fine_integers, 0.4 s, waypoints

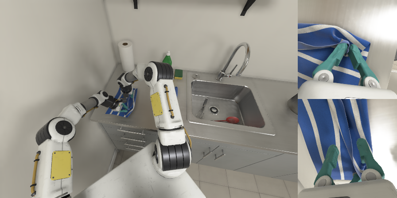R 560 -255 963, 18 -10 -98, -63 -78 -4, 35. L 481 -187 944, -23 -54 -81, -65 70 -29, 2. Camera 6 -45 1659, 51 -35 -79, -57 -82 0
55950,-25516,96281,29096,-10404,3198,3539,48081,-18743,94415,8652,-25061,6436,205

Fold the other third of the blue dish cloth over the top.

55717,-25359,93959,29142,-10382,3090,3539,48136,-18753,94467,8654,-25057,6437,218
